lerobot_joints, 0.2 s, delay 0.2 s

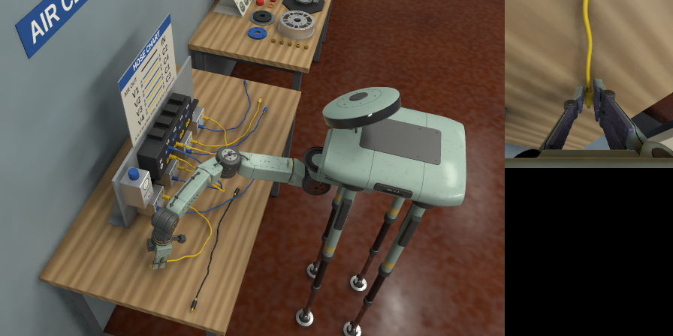R joints -11 102 -86 68 92 -89 44, 702 478 41, 17 12 -98, -58 81 0, 15. Torso joints 578. Base. Camera 216 1169 1528, 15 -63 -76, -96 -28 4
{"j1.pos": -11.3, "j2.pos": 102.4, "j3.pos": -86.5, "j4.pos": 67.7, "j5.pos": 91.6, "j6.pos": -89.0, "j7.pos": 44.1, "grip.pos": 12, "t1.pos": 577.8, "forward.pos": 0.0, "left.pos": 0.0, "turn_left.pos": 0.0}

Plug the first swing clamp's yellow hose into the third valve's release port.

{"j1.pos": -3.1, "j2.pos": 107.6, "j3.pos": -81.9, "j4.pos": 74.2, "j5.pos": 95.9, "j6.pos": -94.1, "j7.pos": 47.1, "grip.pos": 0, "t1.pos": 579.5, "forward.pos": -0.1, "left.pos": 0.0, "turn_left.pos": 0.0}
